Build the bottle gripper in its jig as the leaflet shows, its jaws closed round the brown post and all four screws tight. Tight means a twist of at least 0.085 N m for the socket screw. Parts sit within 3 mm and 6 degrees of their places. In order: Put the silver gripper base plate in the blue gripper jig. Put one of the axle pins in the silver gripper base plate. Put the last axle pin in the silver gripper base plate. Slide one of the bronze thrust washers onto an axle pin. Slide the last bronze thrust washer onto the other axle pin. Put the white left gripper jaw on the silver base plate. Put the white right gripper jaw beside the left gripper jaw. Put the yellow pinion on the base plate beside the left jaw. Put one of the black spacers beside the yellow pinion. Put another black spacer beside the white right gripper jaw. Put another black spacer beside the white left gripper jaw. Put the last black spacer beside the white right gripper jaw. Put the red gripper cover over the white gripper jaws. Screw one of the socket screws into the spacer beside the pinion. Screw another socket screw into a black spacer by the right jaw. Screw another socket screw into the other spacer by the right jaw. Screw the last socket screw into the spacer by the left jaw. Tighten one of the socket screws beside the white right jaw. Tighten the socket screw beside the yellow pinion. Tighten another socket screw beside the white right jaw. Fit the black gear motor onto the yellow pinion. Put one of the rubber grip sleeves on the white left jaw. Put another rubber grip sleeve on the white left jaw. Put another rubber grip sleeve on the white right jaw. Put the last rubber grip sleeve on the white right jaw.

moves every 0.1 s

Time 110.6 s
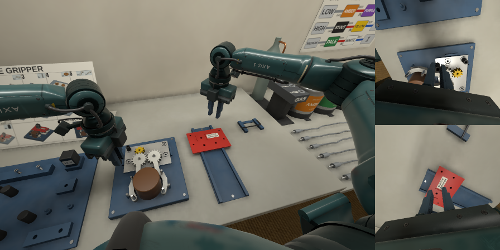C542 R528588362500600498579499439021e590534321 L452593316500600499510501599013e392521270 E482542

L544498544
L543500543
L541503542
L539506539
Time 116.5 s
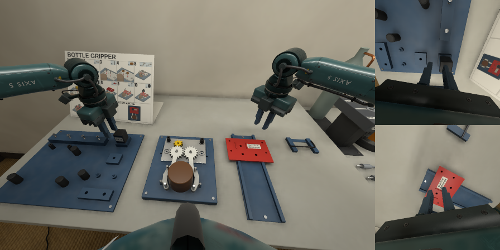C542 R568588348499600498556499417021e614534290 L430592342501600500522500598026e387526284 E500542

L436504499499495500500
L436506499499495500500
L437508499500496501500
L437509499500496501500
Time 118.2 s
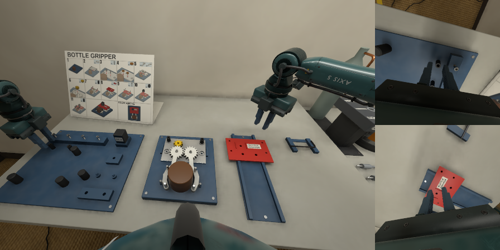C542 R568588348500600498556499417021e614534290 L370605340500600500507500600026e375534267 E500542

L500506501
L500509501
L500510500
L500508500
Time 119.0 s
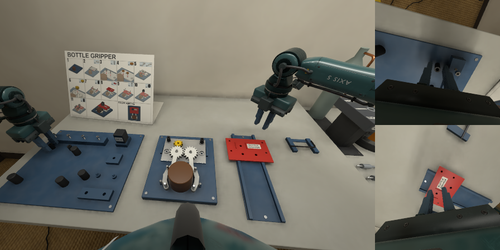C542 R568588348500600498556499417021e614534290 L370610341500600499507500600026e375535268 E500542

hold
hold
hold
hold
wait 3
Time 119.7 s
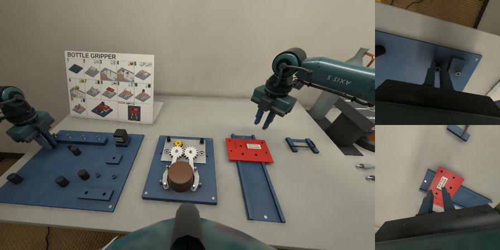C542 R568588348500600498556499417021e614534290 L370610340500600499507500600012e375535268 E500542

L500495500
L501489500
L504481500
L510476499500501500500
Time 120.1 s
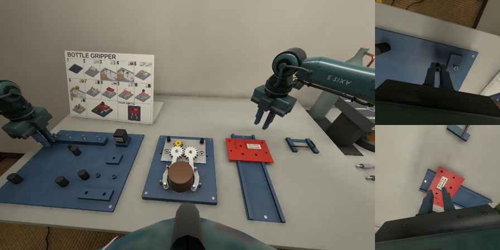C542 R568588347500600498556499417021e614534290 L372604340500600500507500600012e375534267 E500542

L524476498500502500500
L538480497500503501500
L550485497500504501500e502491503
L558488497500504500500e504490506
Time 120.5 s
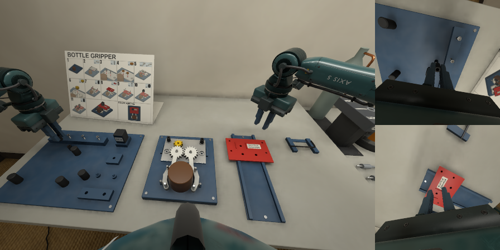C542 R568588348500600498556499417021e614534290 L389596340499600500512500599012e374531266 E500542

L562490496500504499500e506491510
L563491495500504499500
L563491496499504499500
L564491496499504500500
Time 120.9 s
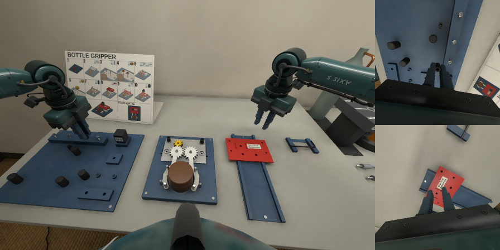C542 R568588348500600498556499417021e614534290 L416592338500600500518501598012e378527272 E500542

L563493495500504500500
L562495495500504499500e522489527
L563499496500504499500e527489530
L564502496500504499500e532491532
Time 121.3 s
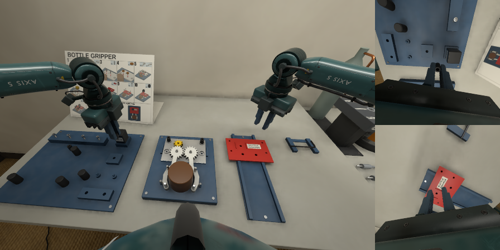C542 R568588348500600498556499417021e614534290 L444590336500600500523501597012e388523285 E500542

L563505495500504499500
L563506496500504499500
L562508496500504500500
L558510496500504500500
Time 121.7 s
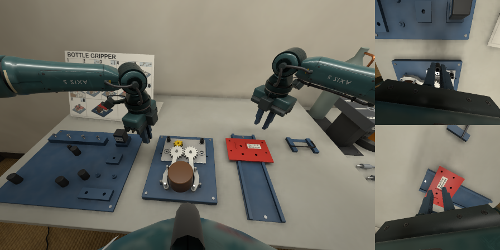C542 R568588347500600498556499417021e614534290 L470593334499600499529501596012e404522298 E500542

L546513497500503499500
L531516498500502499500
L516516500
L506514500
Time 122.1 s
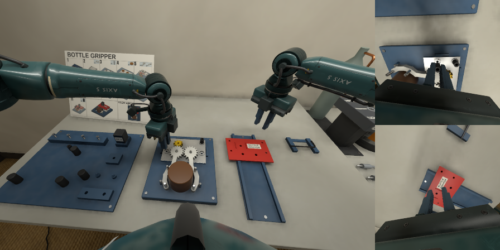C542 R568588347500600498556499417021e614534290 L482599334500600499531501595012e416525305 E500542

L501509500
L499505500500501500500
hold
hold
L500500500
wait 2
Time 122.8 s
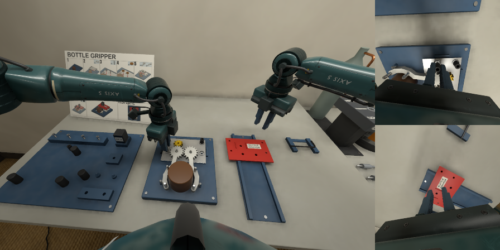C542 R568588348500600498556499417021e614534290 L482602334500600499532501595012e416527305 E500542

L500502500
L500504500
L501506500
L501507500
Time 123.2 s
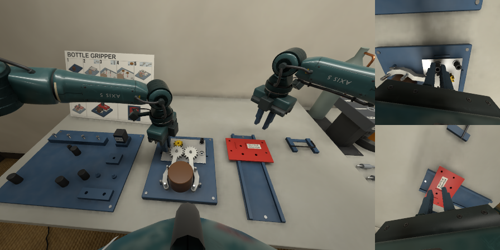C542 R568588348500600498556499417021e614534290 L482603334500600499532501595012e416527306 E500542

L500506500
hold
L500502500
L500501500
Le501497500
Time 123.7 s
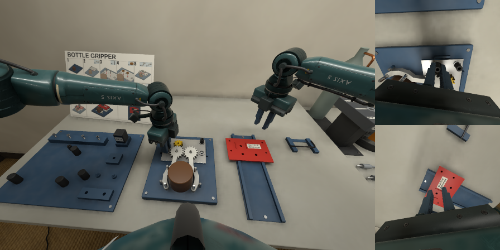C542 R568588348500600498556499417021e614534290 L482605334500600499532501595012e416528306 E500542

hold
hold
L500501500500500500510
hold
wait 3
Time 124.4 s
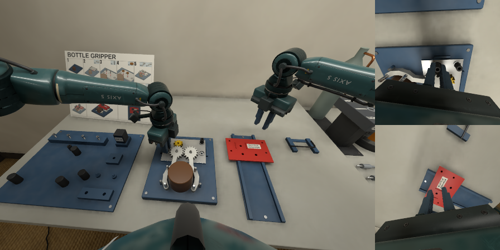C542 R568588348500600498556499417021e614534290 L482605334500600499532501595012e417528306 E500542

hold
L500500500
hold
L500499500
L500495500
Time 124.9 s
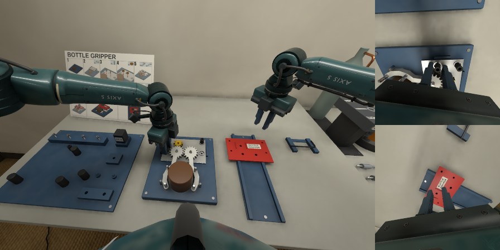C542 R568588348500600498556499417021e614534290 L482605334500600499532501595022e417528306 E500542

L499490500
L494482501500499500500
L486477501500498500500
L471480502500497500500
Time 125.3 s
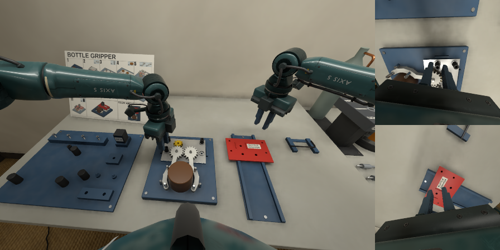C542 R568588348500600498556499417021e614534290 L480599334500600499531501595022e413524304 E500542

L456486502500496500504
L445491503500496500500
L438493504500496500500e458498470
L436495504500495500500e461500468
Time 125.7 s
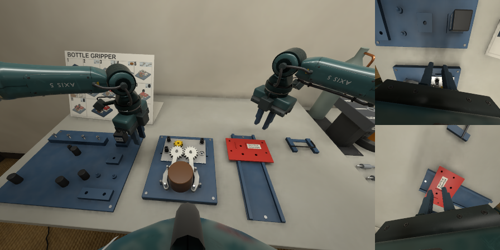C542 R568588348500600498556499417021e614534290 L457593335501600499525500597022e397523293 E500542

L435496504500495501500e464504467
L435499504500496501500e469506468
L435501504500495501500
L435504504500495500500
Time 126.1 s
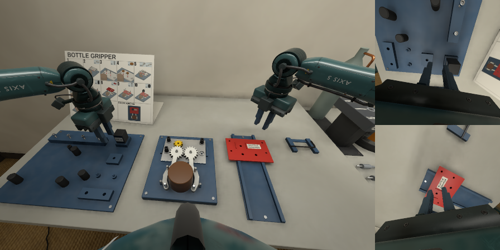C542 R568588348500600498556499417021e614534290 L429592337500600500518500598026e383526279 E500542

L436507504500495500500
L437509504499495501500
L439509504500496501500
L448510504500496500500e493504487
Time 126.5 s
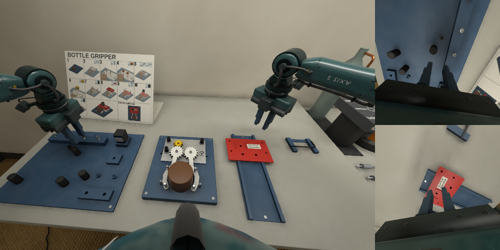C542 R568588347500600498556499417021e614534290 L402596338501600499511500599026e376530269 E500542

L459511503500496500500
L475511502500497501500
L488512500
L496509500
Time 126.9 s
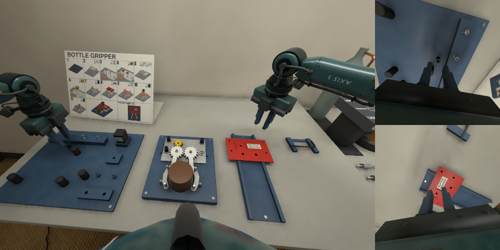C542 R568588347500600498556499417021e614534290 L390601339500600499507501600026e375531267 E500542

hold
L500501501
hold
L500501500
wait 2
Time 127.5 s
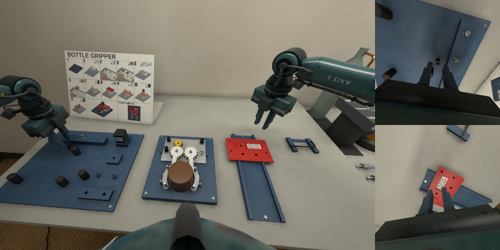C542 R568588348500600498556499417021e614534290 L390602339500600499507500600026e375532267 E500542

hold
L500504500
L500509500
L500515501
L500517501
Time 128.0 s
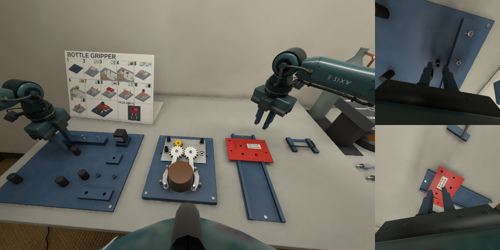C542 R568588348500600498556499417021e614534290 L389605339500600499507501600026e375533268 E500542

L500514501
L500508500
hold
hold
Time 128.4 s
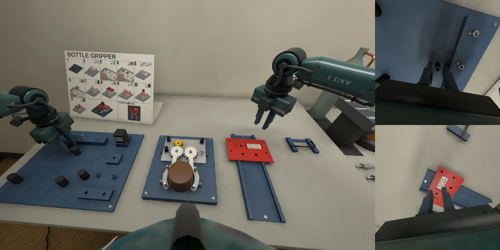C542 R568588348500600498556499417021e614534290 L389609339500600499507501600026e375534268 E500542

L500500500500499500474
hold
hold
hold
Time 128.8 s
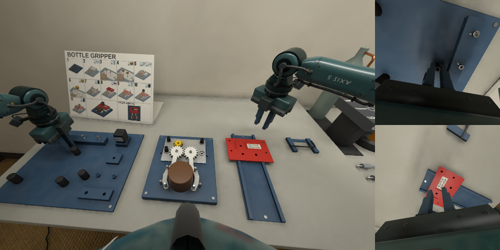C542 R568588348500600498556499417021e614534290 L389609339500600499506501600013e375534268 E500542

hold
hold
L500495500
L500489500
L502478500
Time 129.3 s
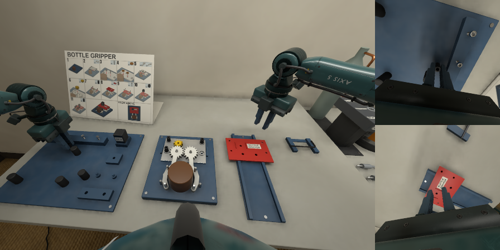C542 R568588348500600498556499417021e614534290 L389606339500600499506501600013e375533268 E500542

L507470500
L518469499
L531475497500499500500
L546483497e506489509
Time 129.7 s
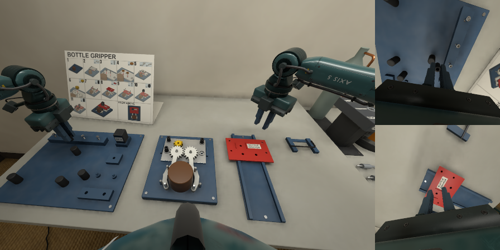C542 R568588348500600498556499417021e614534290 L397595339500600500506500600012e375530268 E500542

L556489496500499500500e510488516
L562491496e513488520
L565491496500499499500
L565493496500498499500
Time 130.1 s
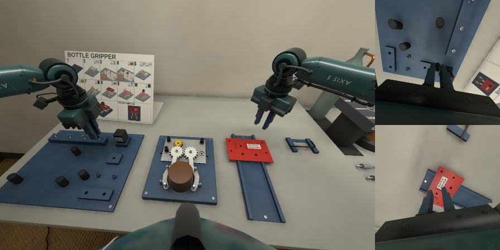C542 R568588348500600498556499417021e614534290 L426590337500600500504500600012e381525276 E500542

L564497496
L564499496
L565501495500499500500e533492532
L564502495e537491531
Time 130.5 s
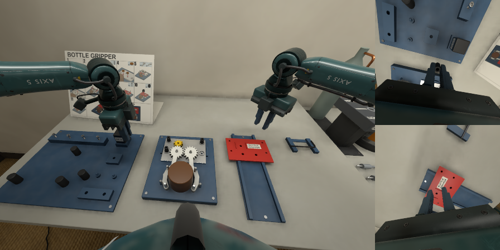C542 R568588347500600498556499417021e614534290 L454590335499600500502500600012e393522290 E500542

L564503496500499499500e541493530
L565503496500498499500
L564503496
L565503496
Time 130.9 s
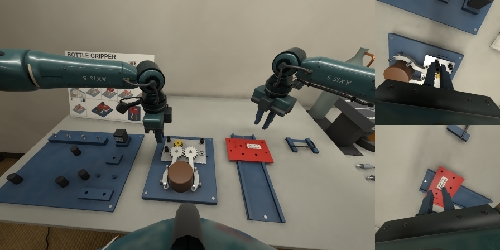C542 R568588348500600498556499417021e614534290 L482591334499600500500500600012e413520302 E500542

L564504496500499499500
L562504496
L559506495500499500500e555504511
L546511497500499500500e544505506
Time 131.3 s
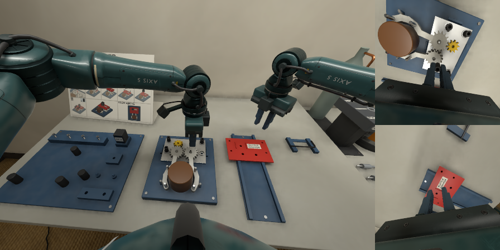C542 R568588347500600498556499417021e614534290 L508594332499600499499501600012e436522310 E500542

L532516498
L516517500501499499500
L506515500
L501510500
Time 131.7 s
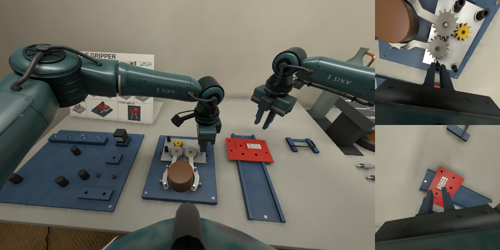C542 R568588348500600498556499417021e614534290 L514600332500600500498500600012e445525311 E500542

L500505500
hold
L499501500
hold
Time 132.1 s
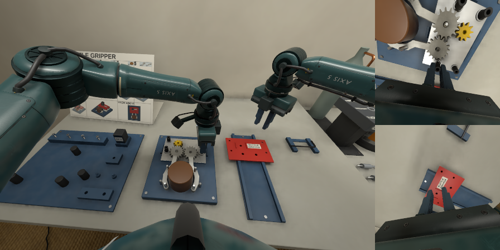C542 R568588348500600498556499417021e614534290 L514601332500600500498500600012e445526311 E500542

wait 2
L500501501
L500504501499500500500
L500506500
L500507500
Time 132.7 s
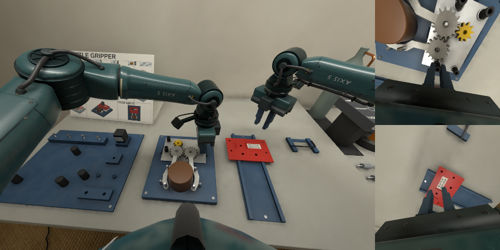C542 R568588347500600498556499417021e614534290 L514603332500600499497501600012e445527311 E500542

L500506500
L500504500
hold
hold
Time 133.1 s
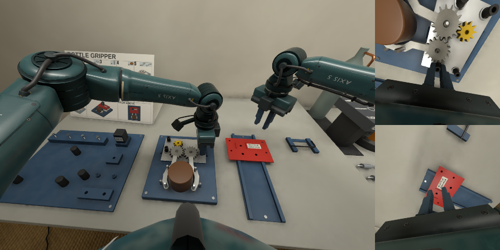C542 R568588348500600498556499417021e614534290 L514604332500600499498501600012e445528311 E500542

R500497500 L500501500500500500510
R499494499500502500500 L500500500
R497496497500508500500 L500496500
R494503493500516500500 L500490500
